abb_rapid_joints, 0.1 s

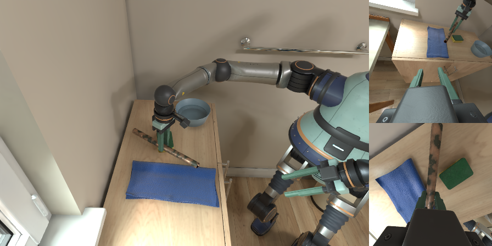R joints 86 56 -80 62 -96 93 -96, 523 -460 90, 3 -2 -100, -98 -21 -3, 21. L joints 106 36 -100 122 -106 40 -120, 418 -39 190, 35 -65 -67, -68 -67 29, 38. Torso joints 282. Camera 918 34 768, -53 -52 -66, -72 69 3
T_ROB_R: MoveAbsJ [85.8,56.1,-80.4,62.3,-96.2,92.6,-96.3], vmax, fine, tool0;
T_ROB_R: g_MoveTo 20.8;
T_ROB_L: MoveAbsJ [106.3,36.1,-100.1,122.4,-105.6,40.3,-120.5], vmax, fine, tool0;
T_ROB_L: g_MoveTo 38.3;
Set_torso [281.6];

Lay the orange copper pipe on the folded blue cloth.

T_ROB_R: MoveAbsJ [85.9,51.0,-80.5,60.9,-96.0,92.8,-101.7], vmax, fine, tool0;
T_ROB_R: g_MoveTo 0.2;
